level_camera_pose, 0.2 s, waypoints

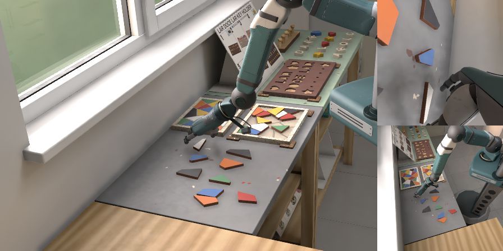R -31 837 1603, -20 76 61, -94 2 -34, 54, tips 15 -1 124, 15 92 124, 6 44 74. Base. Camera 866, -4 44 90, 100 8 0
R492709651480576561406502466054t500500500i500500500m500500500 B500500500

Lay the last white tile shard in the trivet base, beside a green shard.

R492710651486583554403501474038t500512491i501486484m500500499
